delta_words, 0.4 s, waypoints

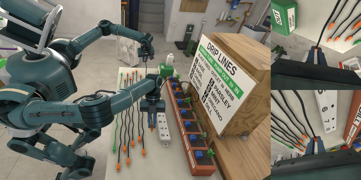R 108 559 427, 5 90 -44, 99 -10 -10, 11. L 99 522 987, 4 90 44, -98 12 -16, 11. Base. Camera 1435, 4 64 77, 100 -6 0

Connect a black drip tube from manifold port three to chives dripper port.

R right 14 up 88 away 11 tipaway 18 cw 13 tipright 13 close 11 L right 60 up 106 near 57 tipnear 17 ccw 13 tipright 13 close 11
